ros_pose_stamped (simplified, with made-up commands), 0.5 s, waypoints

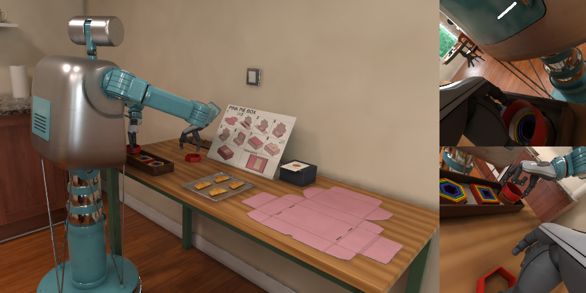R 489 -133 71, -1 0 -100, -43 90 0, 47, tips 15 5 124, 15 89 125, 7 44 74. L 283 56 69, 0 0 -100, 57 82 0, 48, tips 15 -4 125, 15 -87 125, 6 -45 63. Base. Camera -602 -1400 562, 69 67 -28, 71 -71 4
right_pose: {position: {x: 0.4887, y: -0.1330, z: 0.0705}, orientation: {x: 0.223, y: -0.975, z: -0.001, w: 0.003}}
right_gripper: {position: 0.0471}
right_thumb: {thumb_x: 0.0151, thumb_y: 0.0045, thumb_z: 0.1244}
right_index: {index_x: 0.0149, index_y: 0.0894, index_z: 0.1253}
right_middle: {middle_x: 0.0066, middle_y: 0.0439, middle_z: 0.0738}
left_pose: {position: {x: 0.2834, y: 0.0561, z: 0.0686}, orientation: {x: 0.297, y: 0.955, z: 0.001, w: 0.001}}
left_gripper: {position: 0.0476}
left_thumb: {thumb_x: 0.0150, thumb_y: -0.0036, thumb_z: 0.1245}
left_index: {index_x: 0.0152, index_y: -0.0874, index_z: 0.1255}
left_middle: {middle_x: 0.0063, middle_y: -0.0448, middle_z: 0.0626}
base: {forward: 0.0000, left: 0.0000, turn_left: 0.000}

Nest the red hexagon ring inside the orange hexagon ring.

right_pose: {position: {x: 0.5148, y: -0.1323, z: 0.0487}, orientation: {x: 0.188, y: -0.982, z: 0.002, w: -0.002}}
right_gripper: {position: 0.0474}
right_thumb: {thumb_x: 0.0151, thumb_y: 0.0043, thumb_z: 0.1243}
right_index: {index_x: 0.0149, index_y: 0.0899, index_z: 0.1253}
right_middle: {middle_x: 0.0066, middle_y: 0.0438, middle_z: 0.0733}
left_pose: {position: {x: 0.2825, y: 0.0559, z: 0.0674}, orientation: {x: 0.297, y: 0.955, z: 0.000, w: 0.001}}
left_gripper: {position: 0.0322}
left_thumb: {thumb_x: 0.0153, thumb_y: -0.0179, thumb_z: 0.1245}
left_index: {index_x: 0.0160, index_y: -0.0737, index_z: 0.1254}
left_middle: {middle_x: 0.0063, middle_y: -0.0449, middle_z: 0.0625}
base: {forward: 0.0000, left: -0.0002, turn_left: 0.000}
